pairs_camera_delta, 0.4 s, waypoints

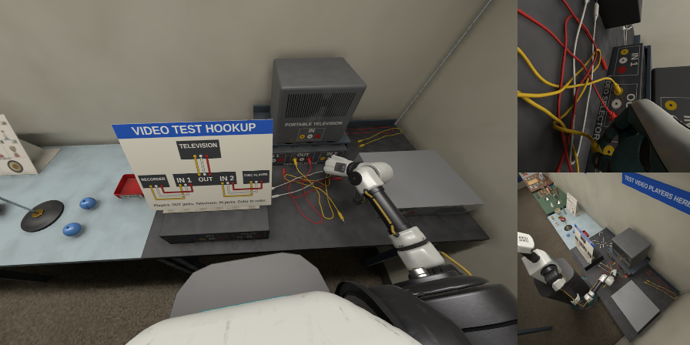R 314 -13 766, 21 -3 98, -95 -25 20, 0, tips 15 37 124, 16 58 126, 7 45 63, -10 43 56, -22 42 51. Base. Head -9 52. Camera 661, 0 -60 -80

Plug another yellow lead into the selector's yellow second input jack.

position x=-7 y=-15 z=+19 rotation rx=-0.1 ry=-10.6 rz=-13.6 thumb thumb_x=+2 thumb_y=+13 thumb_z=-4 index index_x=+2 index_y=-13 index_z=-4 middle middle_x=+0 middle_y=-1 middle_z=+0 ring ring_x=+0 ring_y=+0 ring_z=+0 little little_x=+1 little_y=+0 little_z=+1 | base forward=+0 left=+0 turn_left=+0.0
